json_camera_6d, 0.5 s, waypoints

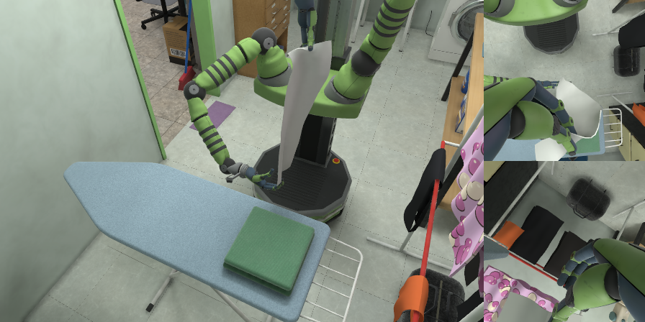R 141 64 1467, 66 -20 -73, 61 71 35, 50, tips 15 9 146, 23 73 144, 6 73 144. L 206 -343 1049, 2 97 -22, -5 -22 -97, 0, tips 15 -33 146, 24 -46 144, 7 -46 145. Camera 1969, -5 -68 -73
{"right": {"position": [0.141, 0.064, 1.467], "rotation": [-0.444, 0.673, -0.592, 0.609, 0.711, 0.352], "gripper": 0.050, "thumb": [0.015, 0.009, 0.146], "index": [0.023, 0.073, 0.144], "middle": [0.006, 0.073, 0.144]}, "left": {"position": [0.206, -0.343, 1.049], "rotation": [0.999, -0.027, -0.041, -0.046, -0.223, -0.974], "gripper": 0.000, "thumb": [0.015, -0.033, 0.146], "index": [0.024, -0.046, 0.144], "middle": [0.007, -0.046, 0.145]}}

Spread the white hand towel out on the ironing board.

{"right": {"position": [0.161, 0.042, 1.426], "rotation": [-0.443, 0.672, -0.594, 0.610, 0.711, 0.349], "gripper": 0.050, "thumb": [0.015, 0.008, 0.146], "index": [0.023, 0.073, 0.144], "middle": [0.006, 0.073, 0.144]}, "left": {"position": [0.206, -0.344, 1.049], "rotation": [0.999, -0.032, -0.035, -0.041, -0.223, -0.974], "gripper": 0.000, "thumb": [0.016, -0.046, 0.145], "index": [0.021, -0.037, 0.140], "middle": [0.006, -0.040, 0.142]}}
